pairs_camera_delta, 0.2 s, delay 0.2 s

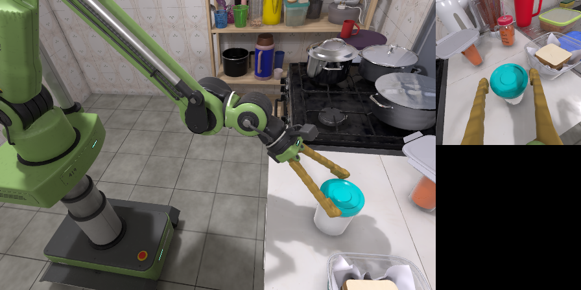R 262 102 552, 75 66 9, -47 62 -62, 96. Camera 594, -7 -72 -69

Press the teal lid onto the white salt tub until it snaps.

position x=-37 y=-36 z=-8 rotation rx=-0.3 ry=+0.6 rz=-0.6
